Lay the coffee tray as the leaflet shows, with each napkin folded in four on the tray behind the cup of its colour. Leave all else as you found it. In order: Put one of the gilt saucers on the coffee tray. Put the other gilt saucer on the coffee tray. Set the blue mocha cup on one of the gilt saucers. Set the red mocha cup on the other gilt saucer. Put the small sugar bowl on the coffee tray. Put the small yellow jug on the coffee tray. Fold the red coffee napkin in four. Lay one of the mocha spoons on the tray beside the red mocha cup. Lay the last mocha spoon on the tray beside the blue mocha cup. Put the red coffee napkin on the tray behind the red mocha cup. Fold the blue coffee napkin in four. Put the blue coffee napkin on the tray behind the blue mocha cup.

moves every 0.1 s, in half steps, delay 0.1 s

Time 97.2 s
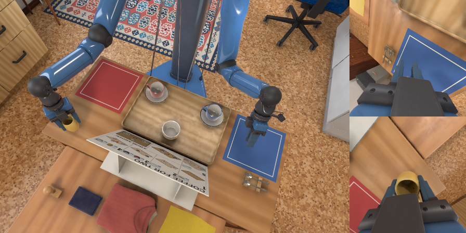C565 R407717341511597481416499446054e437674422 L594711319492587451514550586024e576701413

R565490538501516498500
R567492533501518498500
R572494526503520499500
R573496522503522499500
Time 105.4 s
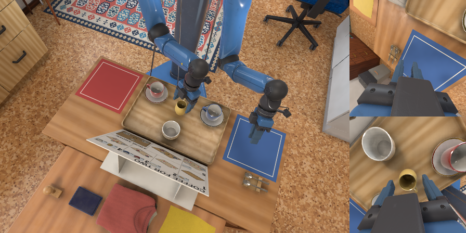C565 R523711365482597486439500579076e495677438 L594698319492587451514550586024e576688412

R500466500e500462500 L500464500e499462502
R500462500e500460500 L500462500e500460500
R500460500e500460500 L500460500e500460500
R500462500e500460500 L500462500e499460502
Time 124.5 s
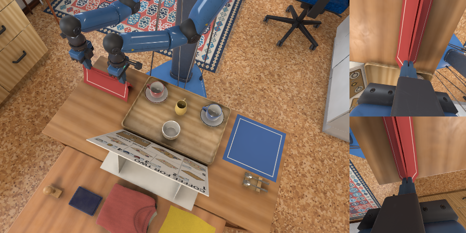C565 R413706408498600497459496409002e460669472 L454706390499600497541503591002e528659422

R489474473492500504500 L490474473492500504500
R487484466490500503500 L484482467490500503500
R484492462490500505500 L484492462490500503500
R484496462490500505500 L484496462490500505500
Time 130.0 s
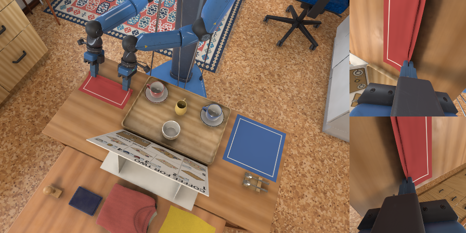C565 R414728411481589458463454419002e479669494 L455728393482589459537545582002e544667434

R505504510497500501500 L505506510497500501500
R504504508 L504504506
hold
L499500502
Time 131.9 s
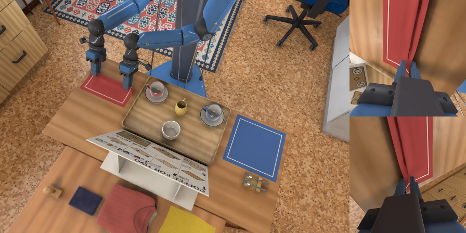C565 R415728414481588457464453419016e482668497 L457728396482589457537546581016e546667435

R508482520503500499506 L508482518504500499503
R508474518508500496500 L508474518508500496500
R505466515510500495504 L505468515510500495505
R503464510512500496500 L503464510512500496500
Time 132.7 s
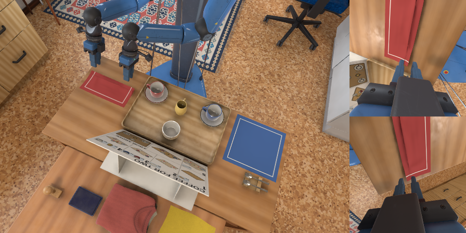C565 R417714419486594469461466414020e480669495 L459714400487594469539533586022e544667434

R497468497508500496504 L497468497508500496500
R497474497505500498500 L499472496506500496505
R499480497505500498500 L499478497505500498500
R501484498 L499484497503500499497
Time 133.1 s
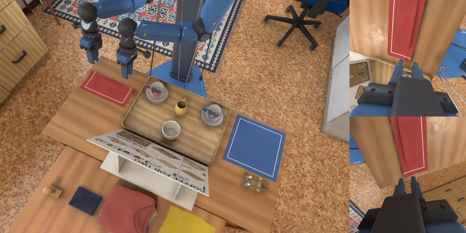C565 R417708418488596474461471413020e476669491 L458708399489596474540528587027e541666433

R501488498503500499500 L501488498503500499500
R500494500
L500498500500500500507
hold
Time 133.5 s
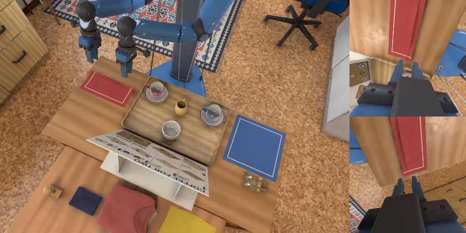C565 R417706418488596475460472412024e475670490 L458706399489596475540527588024e541666433

hold
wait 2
R501500498501504498500 L508498494
R502500494501510498505 L517496487
R505500491501516496500 L526496480
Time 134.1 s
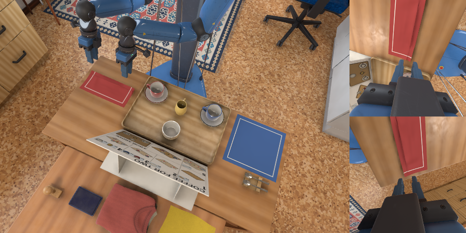C565 R417707417489596475458473413024e475670490 L459706398489596475540527588024e542666432

R508500490502520494503 L535494472497500501500
R508502488502526494500 L543490464
R509502486503530492500 L550490461
R510502484503532492500 L551490459498498499500
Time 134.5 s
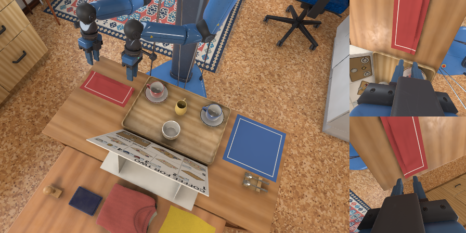C565 R419707415488597479442476422029e473670488 L468704392488596474540528587024e549668432

R510500484503532492500 L551492459
R510502484503530492503 L551494459
R509504486505530493505 L552496457
R510502484503532492500 L552498457500500500500
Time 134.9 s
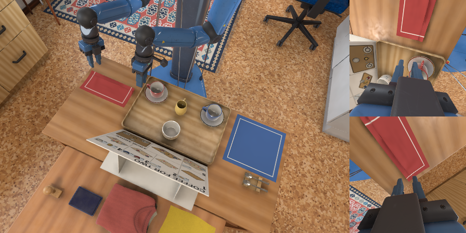C565 R421708412489598484424481438027e470670485 L479703382489596473539529587024e555669432

R510502484503532492507 L553500459
R510502484503532492500 L553500459503500499500
R509502486503532492500 L552500457503500497503
R509502486503530492500 L552502457503500497500
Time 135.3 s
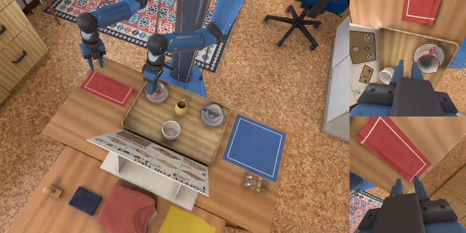C565 R423708408491599488410487458034e467670481 L491703373489596475539527588024e559669433

R510502484503530492503 L551504459503500497500
R510502484503532492500 L551502459503500499500
R510500484503532492500 L552502457503500499495
R510500484503532492500 L551502459503500497500
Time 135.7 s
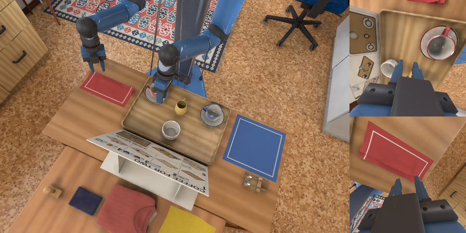C565 R425709405495600492402493481037e465670477 L502703363490597478540525588027e561670432

R512502485503530492503 L552502457503500497500
R510502484503530492500 L552502457503500499500
R510502484503532492500 L551502459503498499500
R511502483503532492500 L551502459503498497500
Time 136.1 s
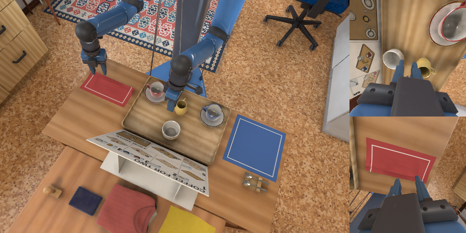C565 R427709401499600495400499505040e463669473 L513704353491598480540522589022e561669429

R512502485503530492503 L551500459503500497500
R509502486503528492500 L546500459503500497503
R509502486503526492500 L543500464
R508500490502522494500 L536502470503500499500
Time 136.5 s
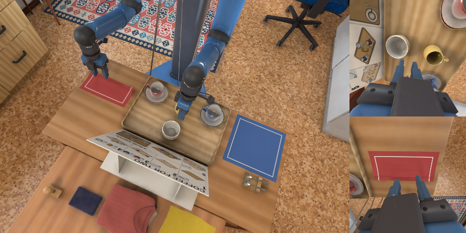C565 R429710398504600497404504528043e462669469 L524704344493598483540518590022e560669424

R505500491501518496500 L528502476
R505500493501512498500 L519500481501500498495
R504500495501508498500 L515500488
L508500494
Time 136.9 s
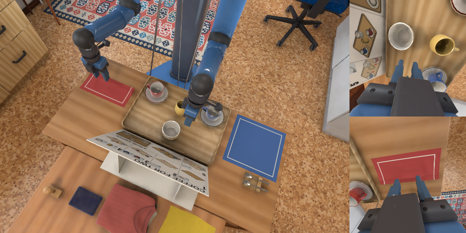C565 R430710396506600498408506540043e461668467 L530705339493599484541517590024e560668421

hold
hold
hold
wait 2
R497500501
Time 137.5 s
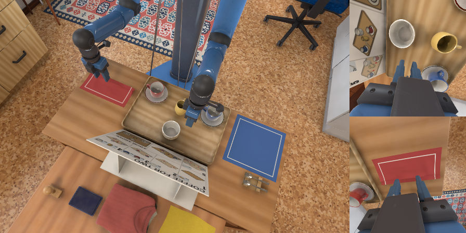C565 R430710396506600498409507540043e461668467 L530705339494599484540517590020e560668421

B500502500
R495498502 B500503500
R495498502 B500503500
R495498502 B500504500
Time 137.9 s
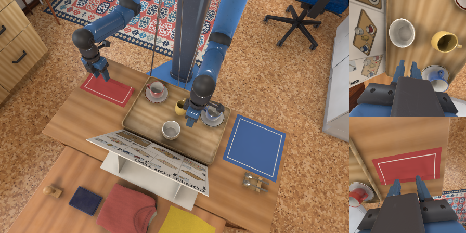C565 R430710396506600498409507540043e462668467 L531705338494599484540517590020e561668420

R490500503 B500505500
R488500504 B500505500
R490500505 B499506500
R487500506 B499507500
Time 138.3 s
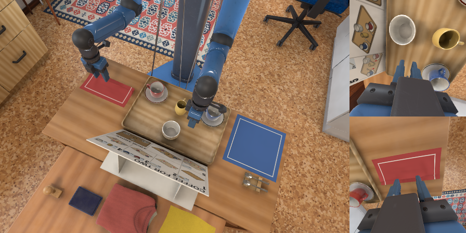C565 R430710396506600498409507540043e463668466 L533705338494599484540517590020e564668419

R487498506 B500508500
R485498505 B500508500
R483500505 B500509500
R483500507 B500510500
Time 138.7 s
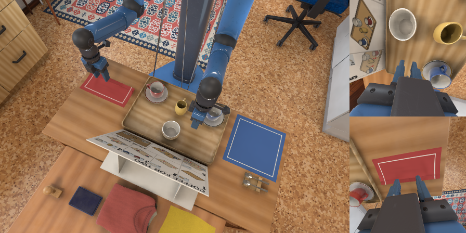C565 R430710396506600498409507540043e466668465 L537705336494599484540517590020e567668418

R480500508 B499510500
R480500508 B499511500
R480498510 B500512500
R478498509 B500512500
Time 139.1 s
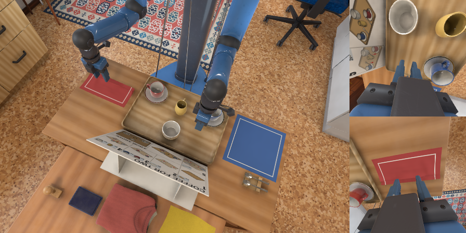C565 R430710396506600498409507540043e469668463 L541705334494599484540517590020e572668416

R476500508 B499512500
R475500510 B499513500
R475498510 B499514500
R475498510 B500514500
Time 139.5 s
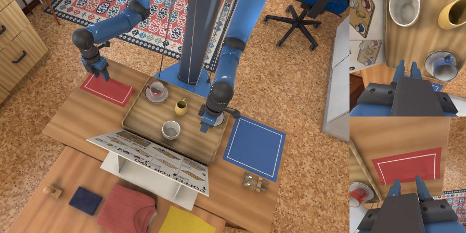C565 R430710396506600498409507540043e473668460 L547705332494599484540517590020e577668414

R474500512 B500514500
R473500510 B499515500
R471500511 B499516500
R470498513 B499516500
